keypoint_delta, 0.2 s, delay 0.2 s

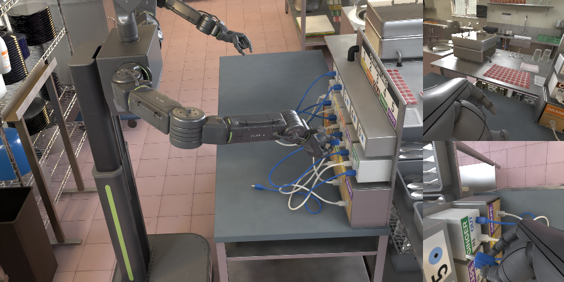R 291 875 1261, 76 17 63, -4 97 -22, 4, tips 13 28 104, 14 51 105, 6 38 53, -9 36 47, -18 35 42. L 73 845 1925, 44 71 -55, -78 0 -62, 15, tips 13 -20 104, 13 -59 105, 5 -36 63, -8 -34 55, -18 -33 50. Base. Camera 1178, -5 55 83, 100 9 0

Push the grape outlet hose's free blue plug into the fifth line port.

R542493500504501495504492498t505527488i504474487m500500500r500500500l500500500 L501500500502501503495501498t501500500i500500500m500500500r500500500l500500500 B500500500
